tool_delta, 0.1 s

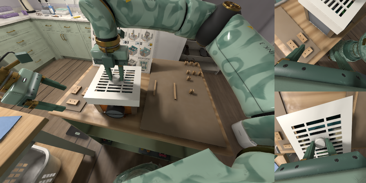R -86 251 287, -1 100 0, 100 1 -7, 35. L -291 283 209, 48 85 22, 42 0 -91, 100. Base. Head -17 50. Camera 1261, 0 77 64, 100 0 0

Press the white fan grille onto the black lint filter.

R501501498500500500465 L500500500500500500500 B500500500
